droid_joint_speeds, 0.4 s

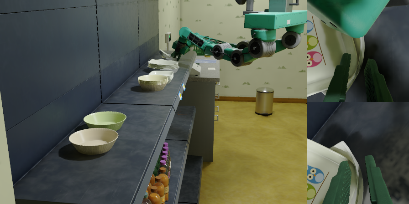R joints -13 64 13 26 157 59 12, 862 -65 1236, 80 8 -60, -10 -96 -27, 23. L joints -15 62 22 26 154 95 83, 766 20 1229, 47 -18 -86, -88 -16 -45, 23. Torso joints 421. Base. Camera -871 2259 1694, 62 -74 -28, -77 -64 -2

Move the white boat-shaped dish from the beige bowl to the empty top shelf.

[0.00, -0.66, 0.65, 0.55, -0.18, 0.65, -0.28, 0.78, 0.01, -0.31, 0.49, 0.23, -0.26, 0.56, -0.24, 0.78, 0.000, 0.000, 0.000, 0.000]
